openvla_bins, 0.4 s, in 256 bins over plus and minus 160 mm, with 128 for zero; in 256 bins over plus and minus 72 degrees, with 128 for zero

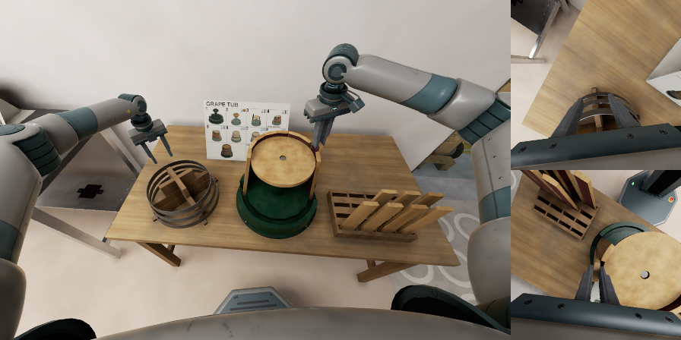R 219 -96 661, 6 60 80, -95 29 -14, 14. L -419 -59 862, 3 65 76, 79 -48 38, 60. Base. Head -5 52. Camera 786, 0 -62 -79

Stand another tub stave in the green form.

122 136 134 129 131 126 0 128 128 128 128 128 128 120 128 128 128 128 128
